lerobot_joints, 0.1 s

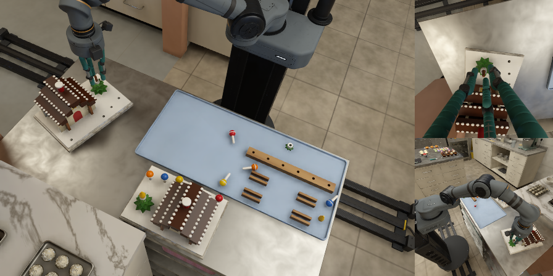R joints 11 45 53 64 -21 73 -109, 480 -429 89, 1 -1 -100, -54 84 -2, 30. Torso joints 755. Base. Camera 1061 177 1008, -50 -16 -85, -43 90 8
{"j1.pos": 11.3, "j2.pos": 45.0, "j3.pos": 52.9, "j4.pos": 63.9, "j5.pos": -20.5, "j6.pos": 73.4, "j7.pos": -109.3, "grip.pos": 23, "t1.pos": 755.4, "forward.pos": 0.0, "left.pos": 0.0, "turn_left.pos": 0.0}

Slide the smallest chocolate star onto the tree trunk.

{"j1.pos": 11.8, "j2.pos": 43.9, "j3.pos": 48.3, "j4.pos": 64.9, "j5.pos": -22.1, "j6.pos": 77.8, "j7.pos": -110.5, "grip.pos": 23, "t1.pos": 755.4, "forward.pos": 0.0, "left.pos": -0.1, "turn_left.pos": 0.0}
